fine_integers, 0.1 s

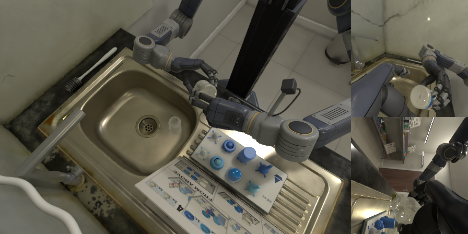R 438 25 285, 24 84 -49, -88 40 26, 47, tips 16 12 124, 21 73 126, 4 75 126, -12 78 122, -28 73 109. L 480 80 349, -43 -60 -67, -63 73 -25, 96, tips 15 12 123, 24 -106 124, 6 -107 126, -10 -40 66, -21 -39 59. Base. Camera 748 197 835, -28 -30 -91, -66 75 -4
43777,2521,28473,-10652,19561,9380,4702,1555,1240,12437,2105,7342,12565,433,7542,12551,-1228,7839,12187,-2767,7311,10862,48018,7970,34872,7152,-22904,6423,9600,1496,1201,12282,2351,-10599,12410,642,-10663,12554,-1000,-4003,6582,-2117,-3946,5903,0,0,0

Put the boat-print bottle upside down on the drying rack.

43774,2520,28478,-10652,19560,9380,3247,1461,3643,12038,2004,5871,12248,414,6800,12325,-1210,7569,12161,-2698,7162,10843,47880,7751,34691,7152,-22903,6424,9600,1498,1007,12330,2354,-10462,12486,645,-10565,12555,-1005,-3994,6575,-2089,-3950,5913,-14,-14,-1
